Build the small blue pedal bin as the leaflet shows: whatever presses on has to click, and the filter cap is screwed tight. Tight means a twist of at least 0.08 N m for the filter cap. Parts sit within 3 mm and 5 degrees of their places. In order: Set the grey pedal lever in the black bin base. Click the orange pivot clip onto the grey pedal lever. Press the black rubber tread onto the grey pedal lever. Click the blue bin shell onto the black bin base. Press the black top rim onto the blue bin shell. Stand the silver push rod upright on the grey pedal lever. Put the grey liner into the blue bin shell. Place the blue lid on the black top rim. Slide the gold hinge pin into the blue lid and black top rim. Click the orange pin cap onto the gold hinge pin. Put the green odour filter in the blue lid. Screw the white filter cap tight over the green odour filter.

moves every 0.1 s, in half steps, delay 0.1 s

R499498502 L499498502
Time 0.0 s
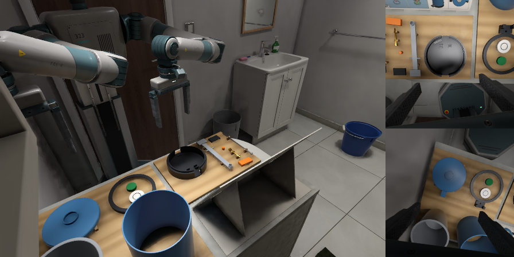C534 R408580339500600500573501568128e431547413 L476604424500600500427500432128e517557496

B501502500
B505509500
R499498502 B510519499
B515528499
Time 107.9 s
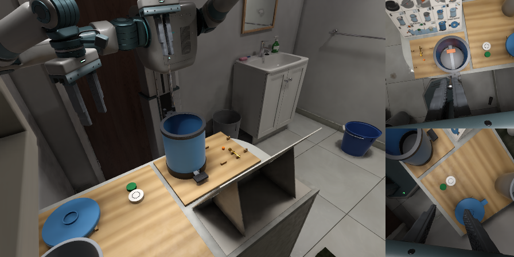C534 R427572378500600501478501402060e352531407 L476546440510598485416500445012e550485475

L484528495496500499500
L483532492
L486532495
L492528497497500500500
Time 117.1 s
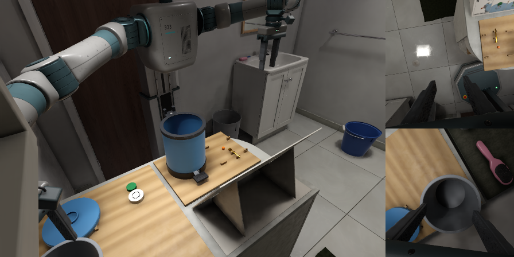C534 R428608297500600500488500401100e406542380 L582579490500600499416499446060e621516565

R501496506
R502512504
R502544501
R503570500
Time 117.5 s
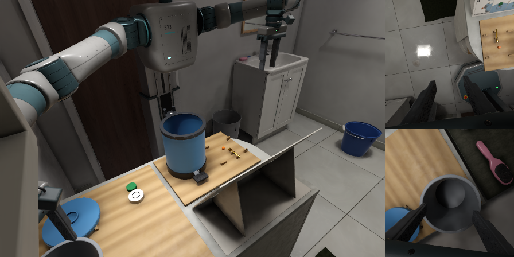C534 R428609297500600500488500401100e406542380 L582579490500600499416500446060e621516565

R503580500 L500498503
R503570500
R502550504
R502528504
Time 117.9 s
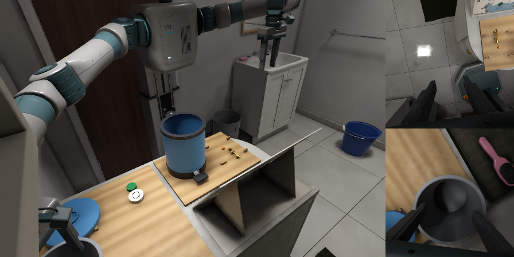C534 R428620296500600501488501401100e410547380 L582579489500600499416500446060e621516565

R500514507
R501504506499500502528
hold
R501498506
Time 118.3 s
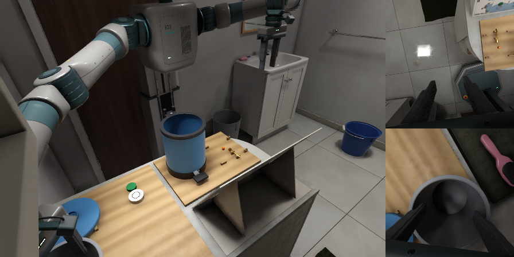C534 R428624296500600500488500401116e411549380 L582579490500600499416500446060e621516565

L500500503
hold
hold
hold
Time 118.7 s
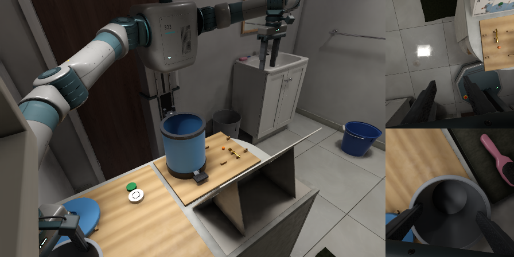C534 R428624296500600500488500401117e410549380 L582579490500600499416500446060e621516565

R501496506500500500500
hold
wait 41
R501484508
R503454512
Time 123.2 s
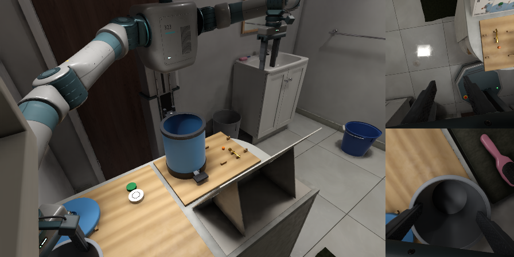C534 R428624296500600500488500401118e410549380 L582579490500600499416500446060e621516565

R512426527
R524406548
R536398572
R547396596
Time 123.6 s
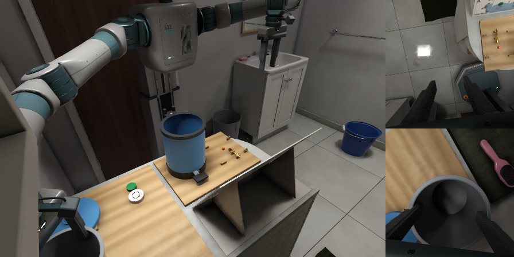C534 R431614300500600500488500401118e404546381 L582579489500600499416500446060e621516565

R555394617
R561396632
R562400640
R566406645
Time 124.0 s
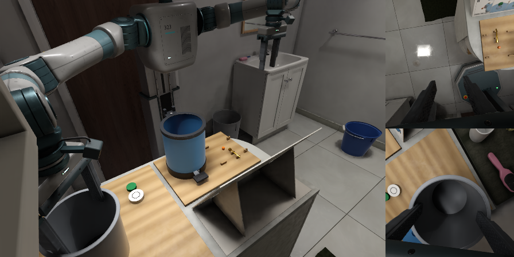C534 R438601314500600499488499401118e389542384 L582579490500600499416500446060e621516566

R566410645
R563414648
R560414649
R560418649
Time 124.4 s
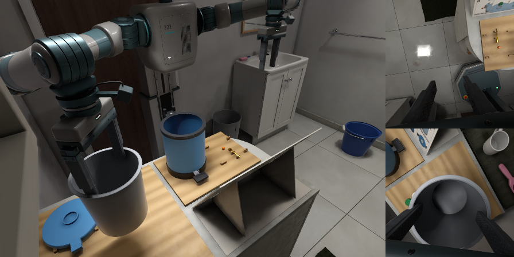C534 R449586338500600499488499401118e382539387 L582579490500600499416500446060e621516565

R562420650e510468493
R566426651e518462489
R568432655e527450488 Le500500497
R569434658e536448485
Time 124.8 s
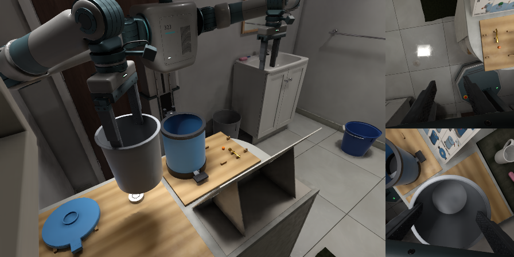C534 R457575357500600499487499401118e382535387 L582579490500600499416500446060e621516565

R567438656e545440484
R566440655e550434483
R564448654e563432483
R566454658e580438480
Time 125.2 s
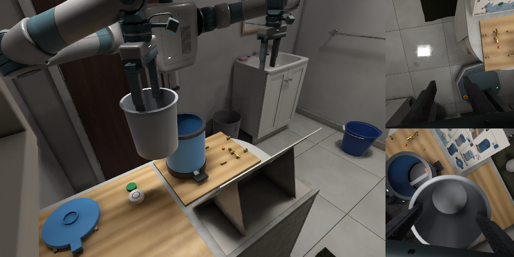C534 R469565383500600499488499401118e387527385 L582579490500600499416500446060e621516565

R569464660e597446478
R574480661e615454477
R571498654e619460479
R557524624
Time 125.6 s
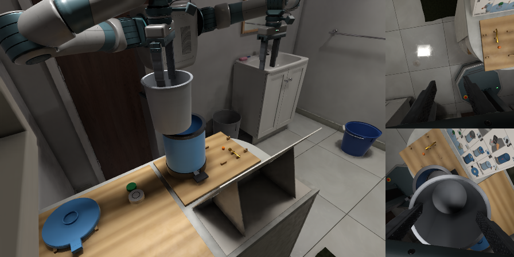C534 R479561407500600499487499401118e400518382 L582579490500600499416500446060e621516565

R538542586
R520540550
hold
hold
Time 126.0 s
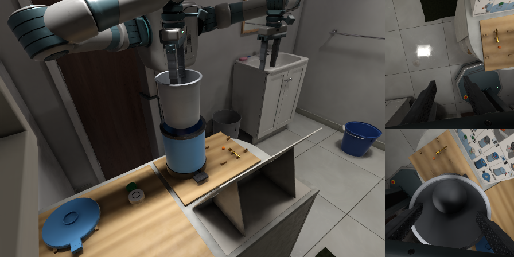C534 R485566420500600499488499401118e413516380 L582579490500600499416500446060e621516565

hold
hold
hold
hold
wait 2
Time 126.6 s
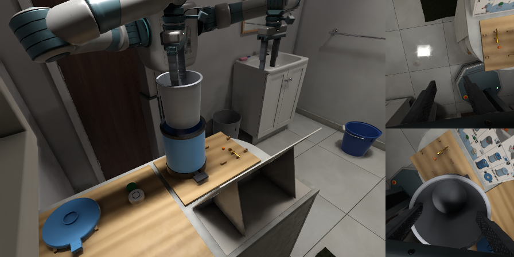C534 R486567421500600500488500401118e414516380 L582579490500600499416500446060e621516565

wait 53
R498536496
R498574493499500502500
R496618492
R495638494
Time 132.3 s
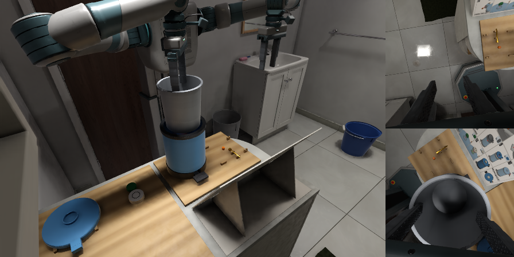C534 R486573420499600500488500401118e413519379 L582579490500600499416500446060e621516565

R494632498e491578496
R494612501e491562498
R496574502
hold
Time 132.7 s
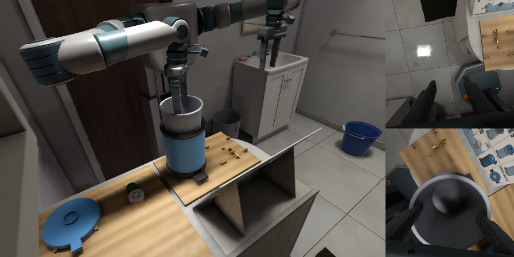C534 R485593419499600500488500401118e412531378 L582579490500600499416500446060e621516565

hold
R498502503
hold
hold
hold
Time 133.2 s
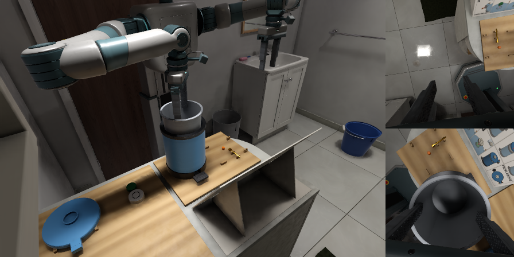C534 R485596419499600500488500401118e412533378 L582579490500600499416500446060e621516565

hold
R500532500
R501564498
R500582500
R499576502
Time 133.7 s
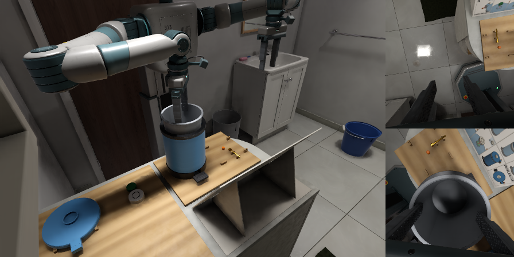C534 R485602419499600500488499401118e412535378 L582579490500600499416500446060e621516565

R498552503
hold
hold
hold
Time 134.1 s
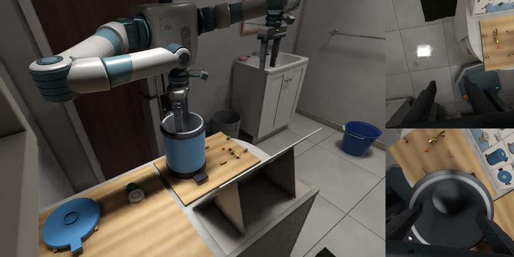C534 R485610419499600500488500401118e411542379 L582579490500600499416500446060e621516565

hold
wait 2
R499498502500500500490
R499498502500500500490
R499498502500500500490
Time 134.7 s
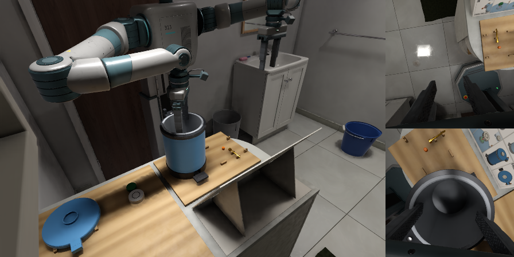C534 R485610419499600500488500401108e411542379 L582579490500600499416500446060e621516565

R499498502500500500494
R499496502
R500470500
R498438499
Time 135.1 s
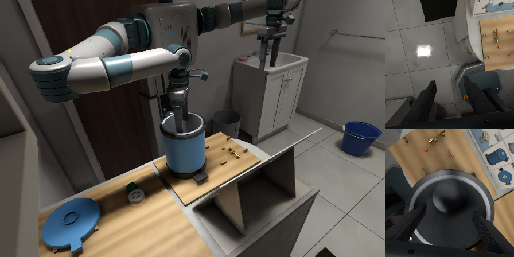C534 R485610419499600500488500401102e411542379 L582579490500600499416500446060e621516565

R471416478e459448504 Le501502498
R432414454500502500500
R392444428
R363480409501504498500
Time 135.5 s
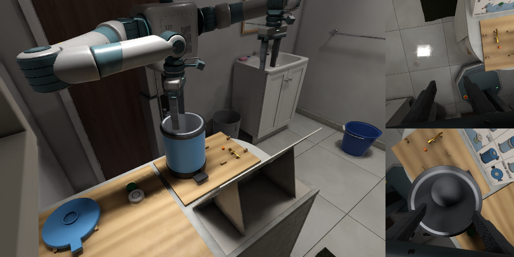C534 R480599415499600500487500401102e406536379 L582579490500600499416499446060e621516565

R346516398
R338540392500504500464
R337554391500504500500
R337564391499506502500
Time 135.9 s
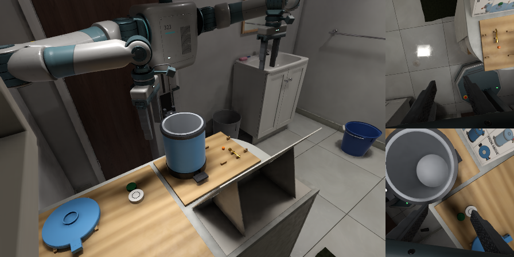C534 R461600401500600501486501401093e377535389 L582579490500600499416500446060e621516565

R338570392
R341576395499504502500
R346576396497504500500
R349576395497504500500
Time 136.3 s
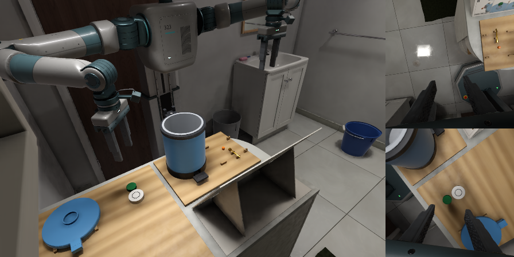C534 R434612382500600502483502401066e355535405 L582579490500600499416500446060e621516565

R352576398497504500500
R354580402497504500500e467498537
R359584405497504500500e479502521
R363586409497504500500e492508511 Le501504496
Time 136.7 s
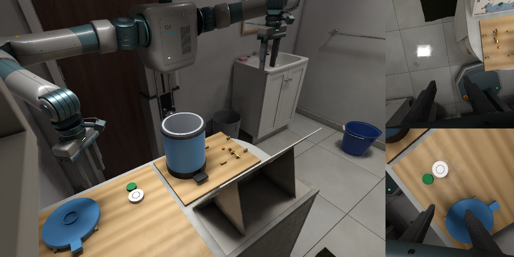C534 R411624366500600502481502402066e346533414 L582579490500600499416500446060e621516565

R381584422
R403576436497502500500
R433558459497502500500
hold
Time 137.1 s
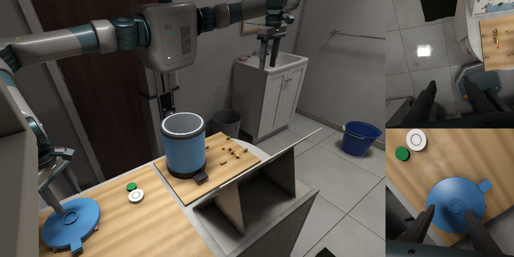C534 R393637354501600502479502402066e344534415 L582579489500600499416500446060e621517565

hold
hold
hold
hold
R506524495499498502500
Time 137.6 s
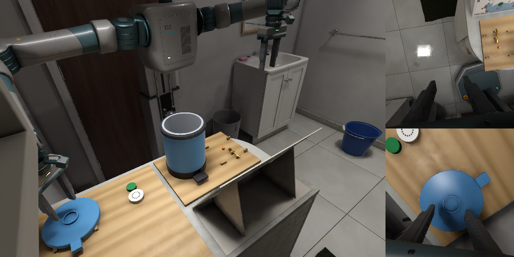C534 R390640353501600501479501402066e345535414 L582579490500600499416500446060e621517565

R510546490
R510560493499496502500
R507558498
R503544502
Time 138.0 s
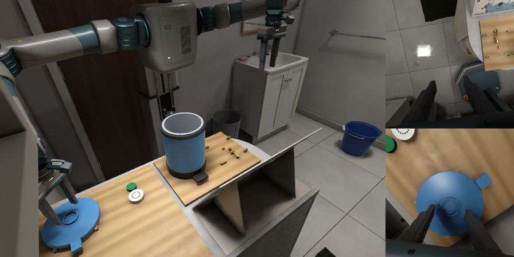C534 R391646351500600501480501402066e348536411 L582579490500600499416500446060e621517565

R503528502
R500514503
R499506502500500500460
R499502502500500500460
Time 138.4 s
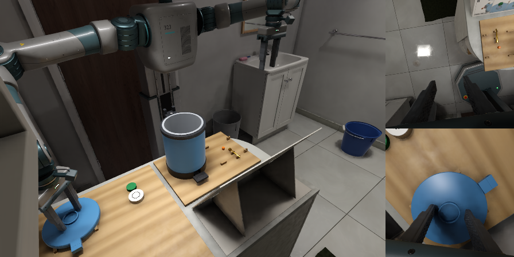C534 R391652351500600500481500402066e350538409 L582579490500600499416500446060e621517565

R500500503500500500460
R500500503500500500490
R500494503500500500490
R500468500500500500490
R504432501500498500500
